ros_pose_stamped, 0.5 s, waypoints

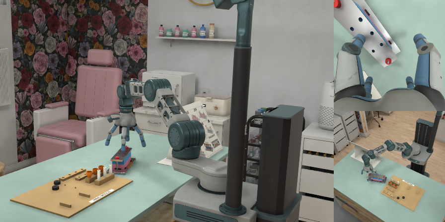R 674 -262 944, 0 0 -100, 49 -87 0, 160, tips 0 -90 158, 91 0 158, 0 91 158, -91 0 158. Base. Camera -502 1385 1522, 49 -85 -20, -86 -50 3
pose: {position: {x: 0.6738, y: -0.2617, z: 0.9443}, orientation: {x: -0.968, y: -0.251, z: -0.001, w: 0.000}}
gripper: {position: 0.1604}
thumb: {thumb_x: 0.0000, thumb_y: -0.0898, thumb_z: 0.1579}
index: {index_x: 0.0909, index_y: 0.0000, index_z: 0.1581}
middle: {middle_x: 0.0000, middle_y: 0.0906, middle_z: 0.1580}
ring: {ring_x: -0.0911, ring_y: 0.0000, ring_z: 0.1581}
base: {forward: 0.0000, left: 0.0000, turn_left: 0.000}

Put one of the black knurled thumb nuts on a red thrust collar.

pose: {position: {x: 0.6743, y: -0.1894, z: 0.9671}, orientation: {x: -0.936, y: -0.351, z: 0.001, w: 0.002}}
gripper: {position: 0.1149}
thumb: {thumb_x: 0.0000, thumb_y: -0.0646, thumb_z: 0.1572}
index: {index_x: 0.0671, index_y: 0.0000, index_z: 0.1574}
middle: {middle_x: 0.0000, middle_y: 0.0668, middle_z: 0.1574}
ring: {ring_x: -0.0676, ring_y: 0.0000, ring_z: 0.1575}
